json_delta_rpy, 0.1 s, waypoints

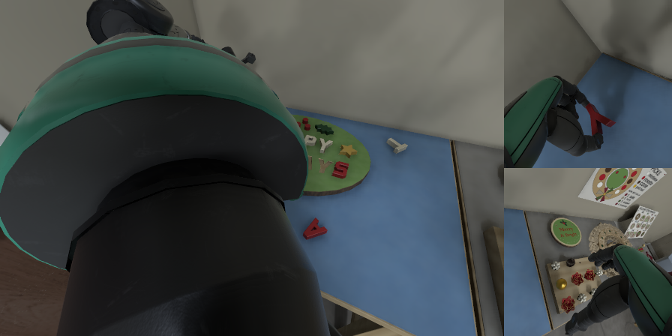R 426 67 381, 0 0 -100, 100 0 0, 96, tips 15 -12 123, 21 106 124, 4 106 125, -13 107 122, -28 104 102. L 163 823 41, 0 0 -100, 41 -91 0, 29, tips 15 -15 124, 15 -76 125, 6 -43 68, -10 -40 61, -21 -39 55. Base. Head 71 47. Camera 61 76 499, 16 64 -75, 94 -33 -8

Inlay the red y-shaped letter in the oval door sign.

{"right": {"position": {"x": -0.7, "y": -0.6, "z": 0.8}, "rotation": {"roll": 0.2, "pitch": -0.2, "yaw": 0.0}}, "left": {"position": {"x": 3.0, "y": -6.9, "z": 17.3}, "rotation": {"roll": -0.1, "pitch": 0.0, "yaw": -4.3}, "grip": 0.15, "thumb": {"thumb_x": 0.9, "thumb_y": -12.7, "thumb_z": -1.7}, "index": {"index_x": 1.3, "index_y": 13.7, "index_z": -2.0}, "middle": {"middle_x": -0.2, "middle_y": 0.0, "middle_z": -1.5}, "ring": {"ring_x": 0.0, "ring_y": -0.1, "ring_z": -2.1}, "little": {"little_x": 0.2, "little_y": 0.0, "little_z": -1.3}}, "base": {"forward": 0.0, "left": 0.1, "turn_left": 0.0}, "head": {"pan": -0.7, "tilt": -0.4}}
